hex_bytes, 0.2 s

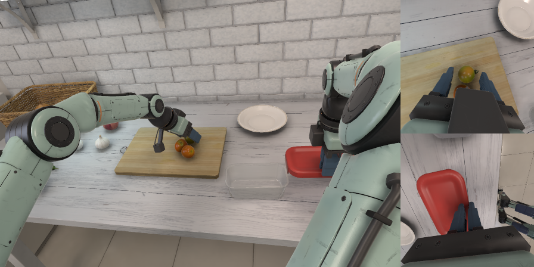R 230 472 455, 0 100 1, -10 1 -99, 11. L -113 541 731, 33 83 45, 81 0 -58, 63. Camera 594, -8 59 80, 99 14 0

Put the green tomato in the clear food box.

800800800800800800FF67FB80383E800800800546
